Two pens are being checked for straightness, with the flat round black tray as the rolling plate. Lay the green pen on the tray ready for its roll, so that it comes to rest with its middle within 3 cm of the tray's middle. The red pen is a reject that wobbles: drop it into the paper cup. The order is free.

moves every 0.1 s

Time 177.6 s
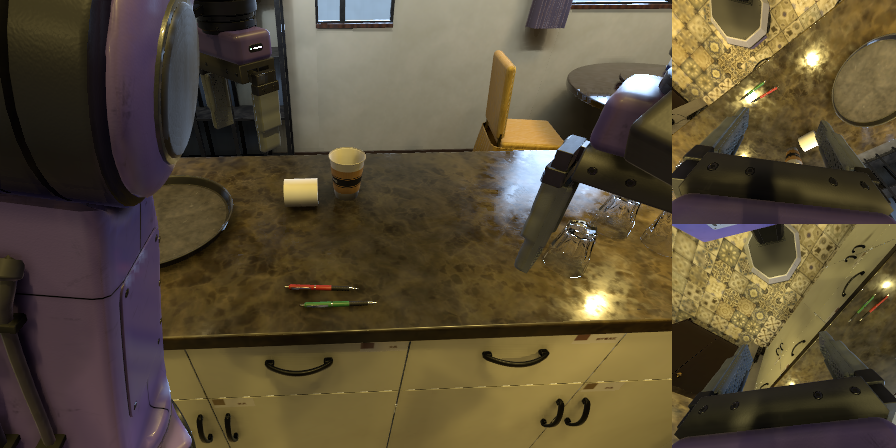C539 R549549295500600500426500567094e589523227 L472555370500600500426500567094e479508287

L500500500500500500487
L502503499500501500500
L504509499501503499467
L510520497501507498500e507501494
L517532496502510496480e510502492
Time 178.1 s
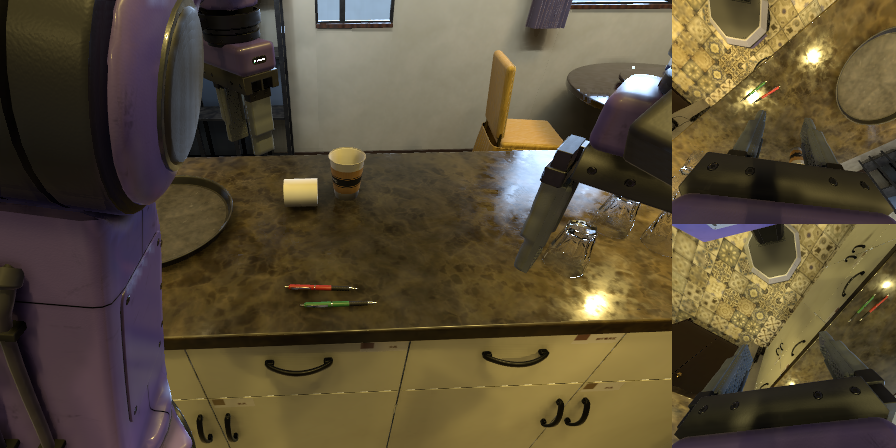C539 R549549295500600500426500567094e589523227 L474559369502600501429501571035e480508286

L524544494502514494500e513503491
L528554493503517493500e511502492
L530559492504520493500e508502494
L531561492504521492500e504501498
L532561492504521492500e502501503
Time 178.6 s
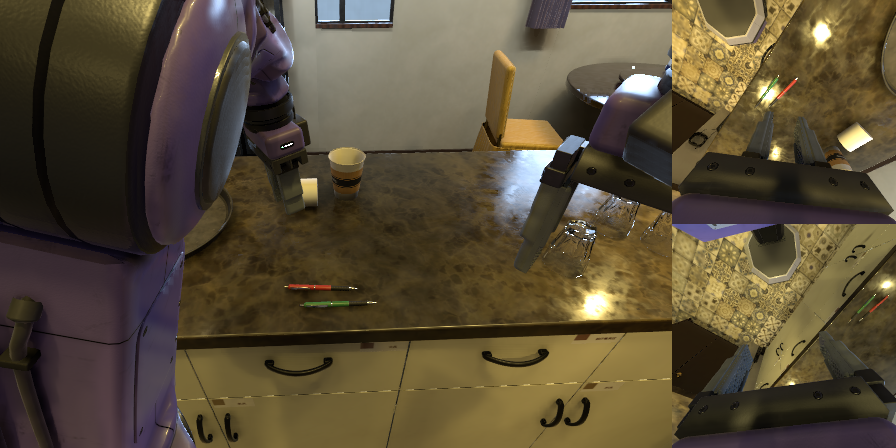C539 R549549295500600500426500567094e589523227 L487583367513599504452503587031e484509283

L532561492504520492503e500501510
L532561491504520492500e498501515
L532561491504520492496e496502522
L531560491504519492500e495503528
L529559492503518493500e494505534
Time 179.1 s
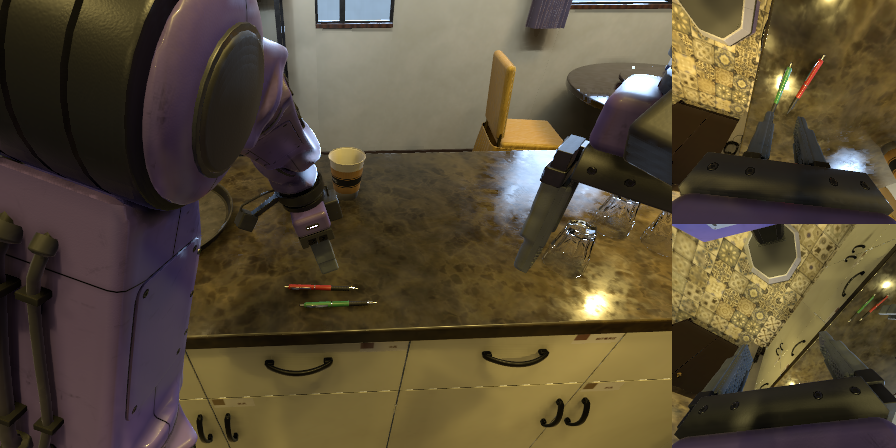C539 R549549295500600500426500567094e589524227 L501610363525597503480502598030e483510290

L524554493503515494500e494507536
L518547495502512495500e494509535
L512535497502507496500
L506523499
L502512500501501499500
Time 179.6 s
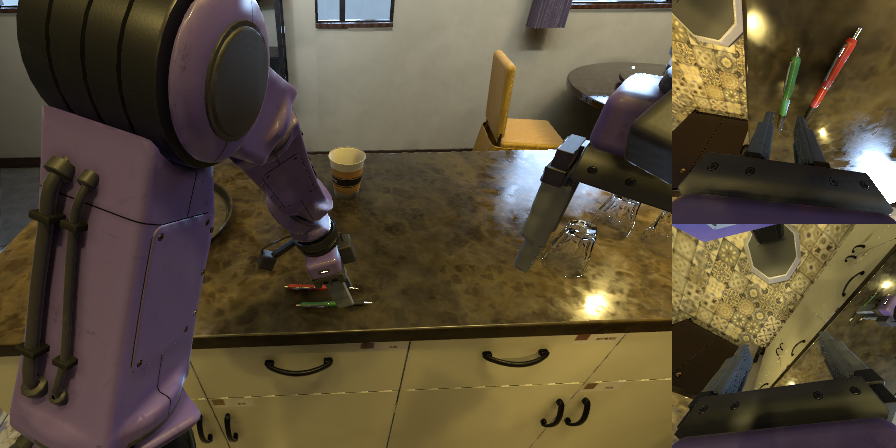C539 R549549295500600500426500567094e589523227 L507628361531595502494500600030e481513304

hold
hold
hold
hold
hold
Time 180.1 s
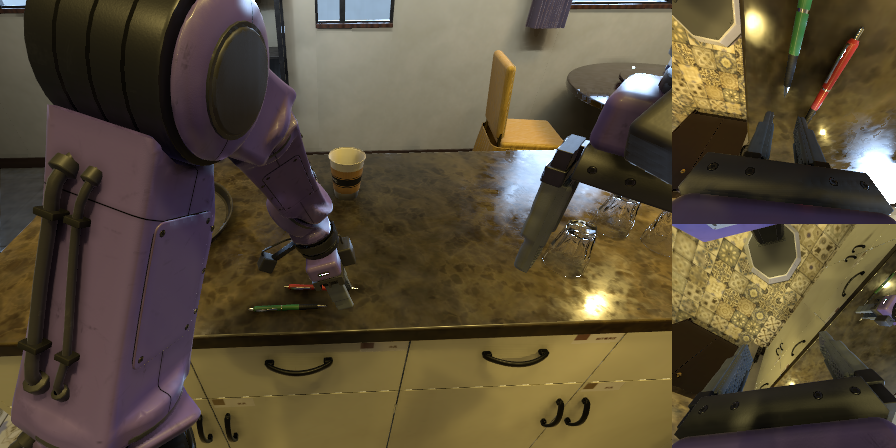C539 R549549295500600500426500567094e588523227 L507628361531595502495500600030e481514305

hold
L496499499
L491498498
L481497497
L472497496500499500500
